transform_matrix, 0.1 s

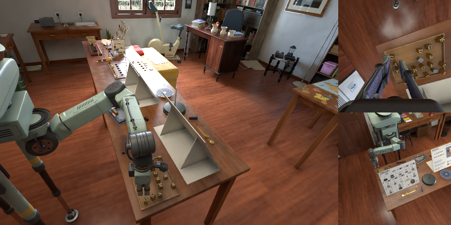R 559 -327 105, 0 1 -100, 33 94 1, 23. Base. Camera 458 -680 746, 37 71 -60, 90 -42 6
matrix: -0.945 0.327 -0.002 0.559 0.327 0.945 0.012 -0.327 0.006 0.010 -1.000 0.105; gripper: 0.023
base: 0.000 0.000 0.000

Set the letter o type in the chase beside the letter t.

matrix: -0.942 0.336 0.001 0.560 0.336 0.942 0.000 -0.337 -0.001 0.000 -1.000 0.085
